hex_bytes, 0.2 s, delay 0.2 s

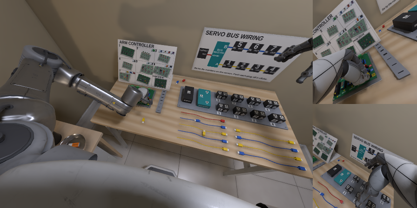R 485 262 349, -30 96 2, 8 0 100, 104, tips 9 -10 133, 25 112 135, 6 113 135, -11 113 131. L -72 609 454, 2 100 5, -19 6 -98, 0, tips 17 -44 134, 18 -59 136, 7 -48 68, -11 -46 60. Base. Head 14 54. Camera 652, 0 82 58, 100 0 0

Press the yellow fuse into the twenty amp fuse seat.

8008008008008008000008008008008008008008008008008008008007FB801808800800800FFF800800800800800800800800800800800800800800800800800
